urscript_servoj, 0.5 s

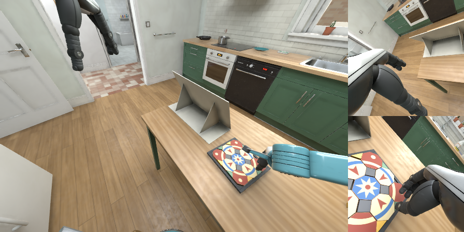R joints 94 59 -110 129 39 -89 117, 439 -291 72, 0 0 -100, 79 -61 0, 19, tips 15 30 125, 24 64 126, 6 64 125. L joints 123 50 -56 114 92 -115 61, 401 236 468, 0 0 -100, -100 0 0, 96, tips 15 12 123, 21 -106 124, 4 -106 125. Torso joints 298. Base. Camera 154 16 540, 73 14 -67, 19 -98 0
servoj([1.6372, 1.0267, -1.9214, 2.2580, 0.6838, -1.5533, 2.0358]) # right
rq_move(204) # right
set_thumb([0.015, 0.030, 0.125]) # right
set_index([0.024, 0.064, 0.126]) # right
set_middle([0.006, 0.064, 0.125]) # right
servoj([2.1385, 0.8783, -0.9819, 1.9814, 1.6128, -2.0130, 1.0715]) # left
rq_move(0) # left
set_thumb([0.015, 0.012, 0.123]) # left
set_index([0.021, -0.106, 0.124]) # left
set_middle([0.004, -0.106, 0.125]) # left
set_torso([0.298])
set_base([0.000, 0.000, 0.0000])

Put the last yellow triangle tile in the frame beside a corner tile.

servoj([1.7095, 1.5377, -1.9648, 2.0538, 0.7580, -0.8733, 1.1688]) # right
rq_move(203) # right
set_index([0.024, 0.064, 0.125]) # right
set_middle([0.006, 0.065, 0.125]) # right
servoj([2.1373, 0.8786, -0.9827, 1.9826, 1.6120, -2.0125, 1.0717]) # left
